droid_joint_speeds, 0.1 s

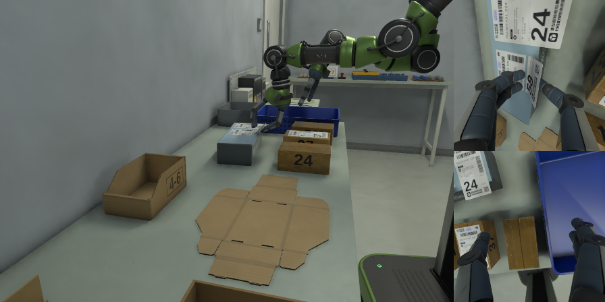R joints -5 -6 112 34 -76 102, 513 -135 157, 34 -6 -94, -24 -97 -3, 126, tips 0 -76 145, 12 74 146, -12 74 146. L joints -16 31 57 2 -98 11, 675 61 95, 50 -4 -87, -86 7 -50, 16, tips 0 16 146, 12 -15 147, -12 -18 147. Torso joints 757. Base. Camera 639 1218 374, 12 -94 -30, -99 -13 -1

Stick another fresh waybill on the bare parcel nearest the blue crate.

[0.00, 0.00, 0.00, 0.00, 0.00, 0.00, 0.00, 0.000, 0.000, 0.000, 0.000, 0.000, 0.000, 0.000, 0.000, 0.000, 0.00, 0.00, 0.06, 0.00, -0.05, 0.00, 0.96, 0.000, -0.018, 0.000, 0.000, 0.017, 0.000, 0.000, 0.014, 0.000, 0.000, 0.000, 0.000, 0.00]
